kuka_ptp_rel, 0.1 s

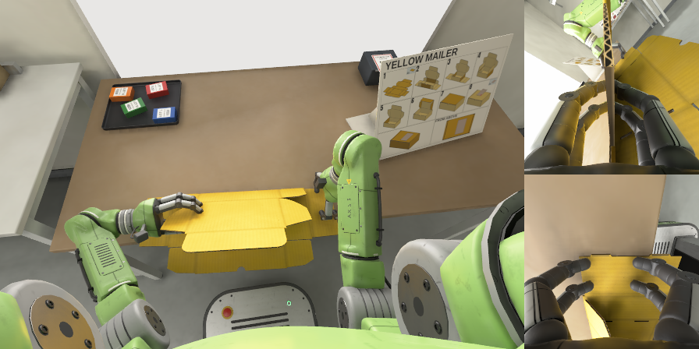R joints 9 -38 61 89 123 148 -65, 370 -230 747, 0 5 -100, -100 5 0, 54, tips 18 -35 135, 18 36 135, -18 35 135, -18 -35 135. L joints 34 -39 72 46 148 -160 2, 360 122 818, 8 -99 -11, -60 4 -80, 0, tips 19 2 146, 18 -9 146, -18 -8 146, -18 4 145. Torso joints 602. Base. Camera 96 -8 1432, 49 -7 -87, -13 -99 0

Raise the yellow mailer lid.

R: PTP_REL {A1 -0.01, A2 1.12, A3 -2.48, A4 0.68, A5 1.25, A6 -1.55, A7 1.23}
R: GRIP(54.9)
L: PTP_REL {A1 0.35, A2 0.67, A3 -0.58, A4 -2.14, A5 -1.76, A6 0.36, A7 -5.52}
SET_torso({t1 7.7})
